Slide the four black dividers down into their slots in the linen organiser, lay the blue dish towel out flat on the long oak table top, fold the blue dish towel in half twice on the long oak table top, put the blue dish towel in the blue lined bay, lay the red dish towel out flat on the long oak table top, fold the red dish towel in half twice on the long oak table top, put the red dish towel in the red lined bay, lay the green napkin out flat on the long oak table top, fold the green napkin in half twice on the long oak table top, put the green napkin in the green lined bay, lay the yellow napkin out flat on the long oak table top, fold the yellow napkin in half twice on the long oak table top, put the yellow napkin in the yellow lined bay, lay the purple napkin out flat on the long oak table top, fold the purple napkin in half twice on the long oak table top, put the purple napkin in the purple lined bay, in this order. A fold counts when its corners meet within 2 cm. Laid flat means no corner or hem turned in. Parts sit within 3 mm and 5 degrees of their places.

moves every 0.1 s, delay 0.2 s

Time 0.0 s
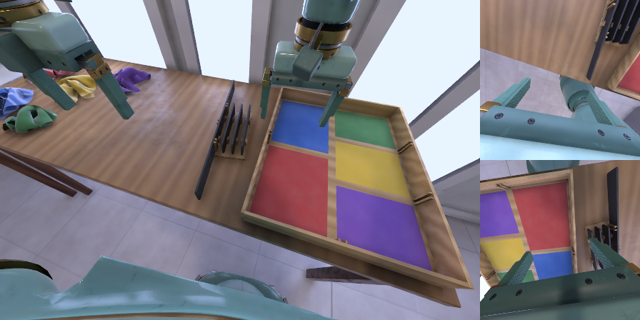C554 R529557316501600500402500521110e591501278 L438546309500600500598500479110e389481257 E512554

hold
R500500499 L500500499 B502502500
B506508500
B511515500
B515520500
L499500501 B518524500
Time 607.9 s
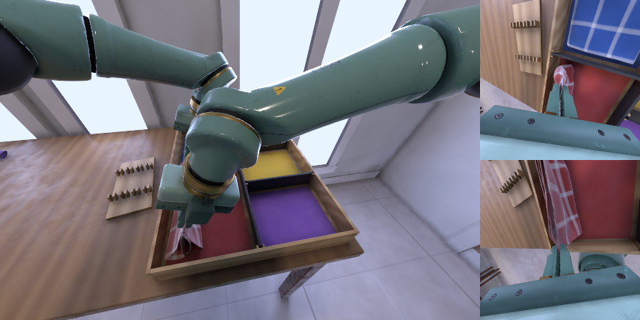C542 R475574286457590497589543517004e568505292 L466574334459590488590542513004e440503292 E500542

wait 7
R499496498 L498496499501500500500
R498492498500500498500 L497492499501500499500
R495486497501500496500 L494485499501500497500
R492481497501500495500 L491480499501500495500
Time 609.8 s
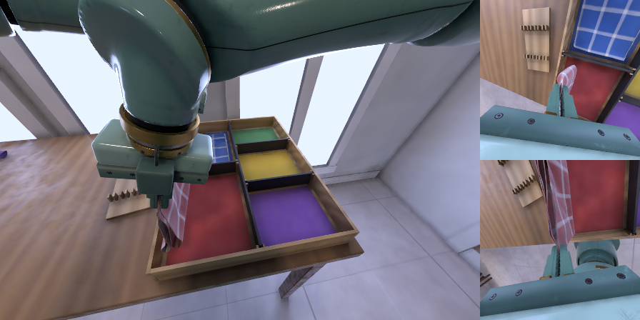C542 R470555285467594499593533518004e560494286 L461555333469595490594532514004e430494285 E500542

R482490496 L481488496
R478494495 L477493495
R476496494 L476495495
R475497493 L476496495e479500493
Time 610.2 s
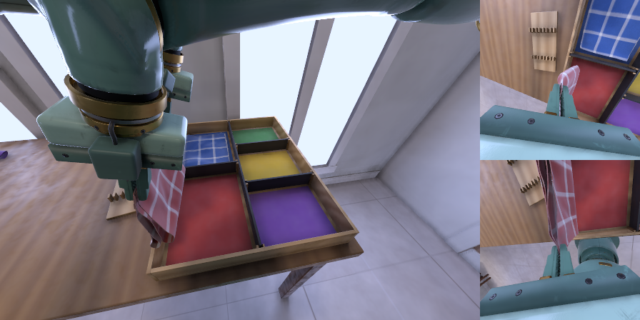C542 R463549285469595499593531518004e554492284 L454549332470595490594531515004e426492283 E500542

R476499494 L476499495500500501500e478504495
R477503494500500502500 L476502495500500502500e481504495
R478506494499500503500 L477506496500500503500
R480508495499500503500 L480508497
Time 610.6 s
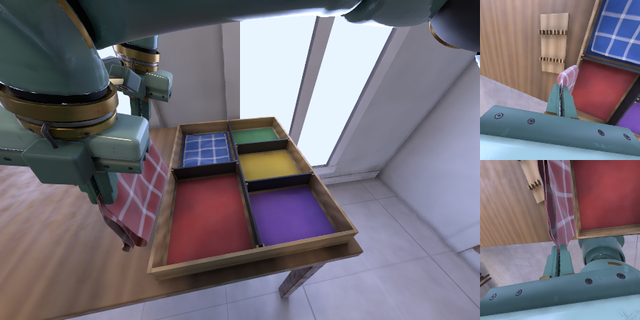C542 R453549283468595499593531518004e543493282 L444549331470595490594532515004e417492280 E500542

R487514497 L487512497500501502500
R496519498500500501500 L495517498
R505519500 L504519500
R511518501 L511517501500500500500
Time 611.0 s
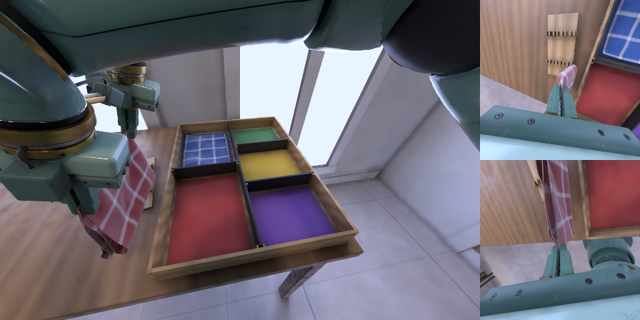C542 R446554281466594498592534518004e537496282 L437554329467594489593534514004e411494278 E500542

R517514501 L517513502
R522510502 L522509503
R524509503 L524508504
R524509503 L523509504
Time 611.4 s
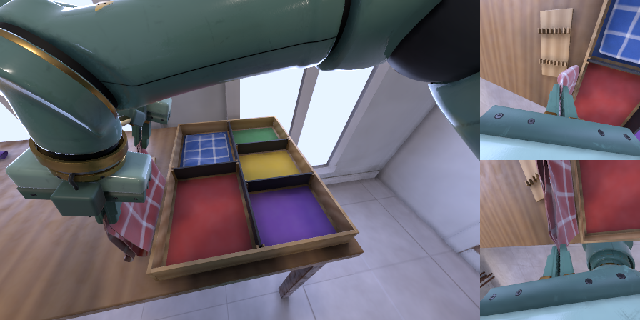C542 R451561282465594499592535518004e540498285 L442561330467594489593535514004e412498282 E500542

R523509503499500501500 L522509503500500501500
R522509504499500502500 L522509503500500502500
R522510504 L522509504
R522510503500500502500 L522510504500501502500
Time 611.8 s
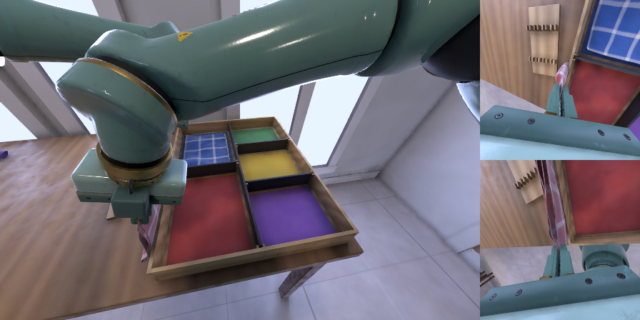C542 R461565284464593498592536518004e550499288 L452565331466593489592536514004e420500287 E500542

R521510503500500502500 L521510504
R522510503499500502500 L522511504500500502500
R519512504 L520512503500500502500
R518514504500500501500 L518513503500500502500
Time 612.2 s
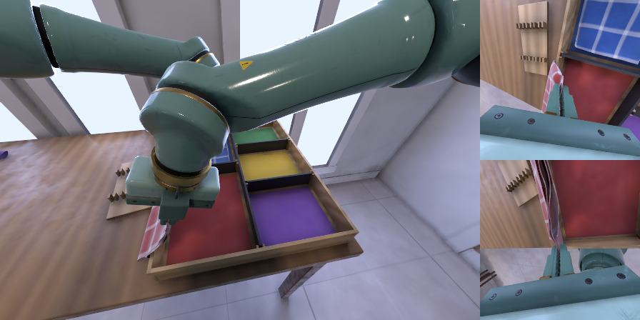C542 R470570286461592498591539518004e560501291 L461570333463592488591538514004e429503291 E500542

R517515504500500502500 L517514503
R518515503 L518516503500501501500
R518516502500500501500e516506501 L518516503500501502500
R516515501500499501500e514504500 L516515502
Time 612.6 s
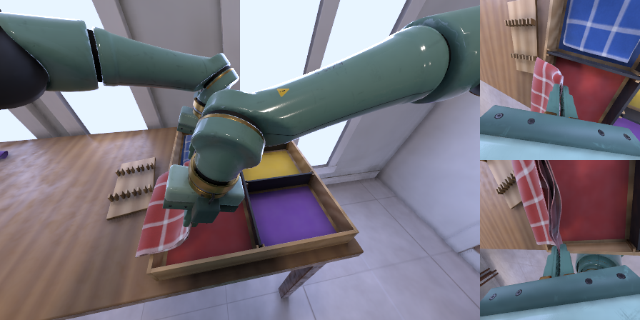C542 R478577288459591497590541518004e569504292 L470576335461591488591540514004e438508294 E500542

R511511500e511505501 L511511501500500501500
R507506500500500501500e508505501 L506505500
R503503499e504504501 L503502499
R501501499e501501500 L501500500
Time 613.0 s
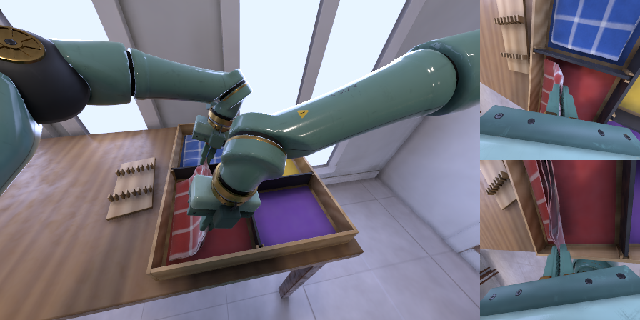C542 R484582288458591497589542518004e575507293 L476582336459591488590542513004e445513296 E500542

hold
hold
hold
hold
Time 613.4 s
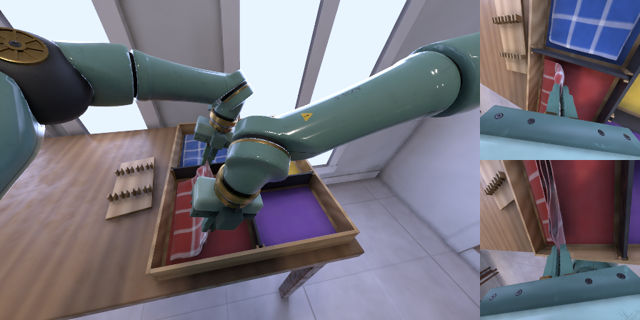C542 R485582288457590497589542518004e576507292 L476582336459591488590542513004e446513296 E500542

hold
hold
hold
R502501499 L501501500
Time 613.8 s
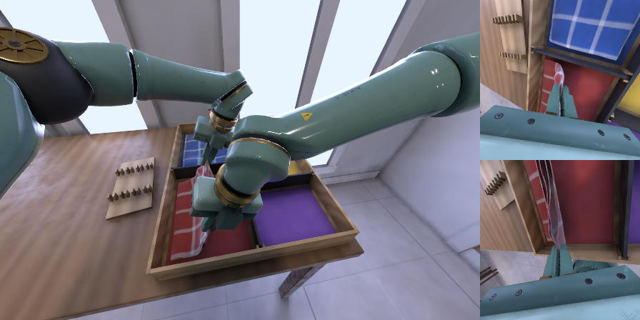C542 R485582288457590497589542518004e576507292 L476582336459591488590542513004e446513296 E500542

R504504500 L503504500
R507510501500500499500 L507509501501500499500
R509514501500500498500 L510513502
R511516501500500498500 L511515502501500498500
R512516501500500498500 L511516502
